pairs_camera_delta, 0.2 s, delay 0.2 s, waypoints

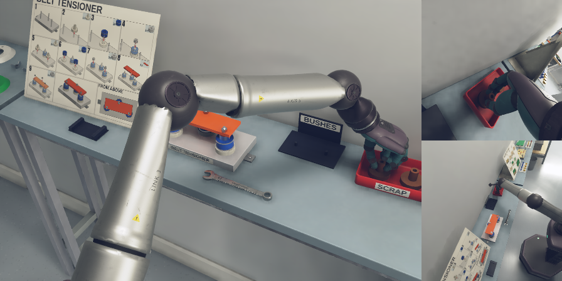R 377 51 1040, 6 76 64, 100 1 -9, 10, tips 15 33 124, 23 58 125, 6 58 125, -10 43 56, -22 42 51. Base. Camera 1641, -6 -77 -64

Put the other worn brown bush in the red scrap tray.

position x=+0 y=+0 z=+0 grip=-10 thumb thumb_x=+1 thumb_y=+7 thumb_z=-2 index index_x=+0 index_y=-2 index_z=-1 middle middle_x=+0 middle_y=-4 middle_z=-2 ring ring_x=+0 ring_y=+0 ring_z=+0 little little_x=+0 little_y=+0 little_z=+0 | base forward=+0 left=+1 turn_left=+0.0
